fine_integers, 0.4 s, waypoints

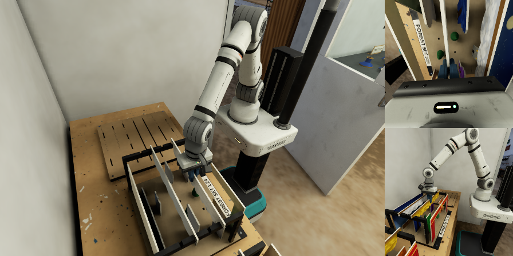R 509 250 196, 0 0 -100, 100 -5 0, 4. Base. Camera 776 647 816, -41 -66 -63, -87 49 6
50949,25002,19641,22721,21680,49,446,0,0,0

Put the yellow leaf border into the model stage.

50932,25073,18897,22694,21717,-44,46,13,5,-4
